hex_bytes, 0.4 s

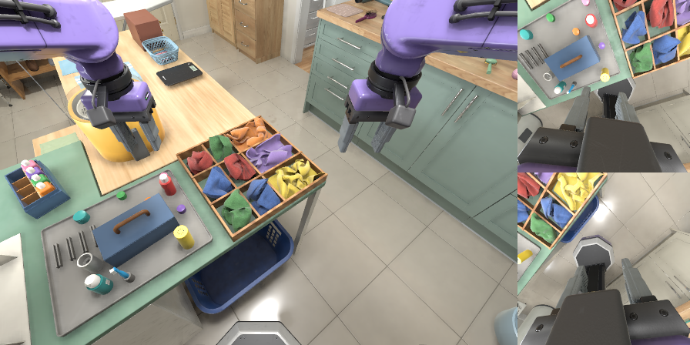R 198 324 325, 0 100 0, 100 0 0, 56. L -237 339 343, 0 100 0, 100 0 5, 42. Base. Head 0 52. Camera 706, 0 79 62, 100 0 0

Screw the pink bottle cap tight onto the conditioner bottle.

800800800800800800669AA16659F57FC80768F8CB800800800800800
